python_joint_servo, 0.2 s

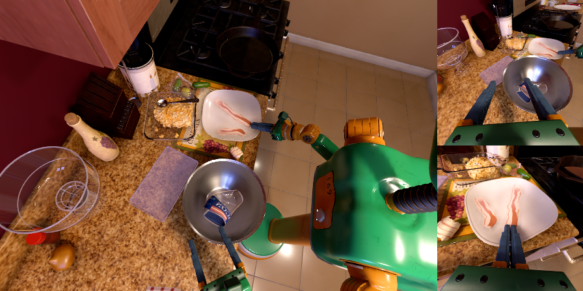R joints -39 -9 27 141 -164 49 -7, 303 -303 34, 76 -26 -60, -32 -95 0, 1. L joints 79 91 -70 126 -65 46 -23, 379 158 233, 50 -64 -58, -79 -62 0, 64. Torso joints 889. Camera 400 152 757, 3 -41 -91, -96 -26 8
right.servo_j([-0.687, -0.156, 0.467, 2.459, -2.860, 0.851, -0.120])
right.gripper.move(0.001)
left.servo_j([1.384, 1.589, -1.217, 2.200, -1.140, 0.800, -0.400])
left.gripper.move(0.064)
torso.move(0.889)

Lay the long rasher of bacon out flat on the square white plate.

right.servo_j([-0.683, -0.155, 0.468, 2.466, -2.863, 0.863, -0.118])
right.gripper.move(0.025)
left.servo_j([1.384, 1.588, -1.218, 2.201, -1.141, 0.800, -0.400])
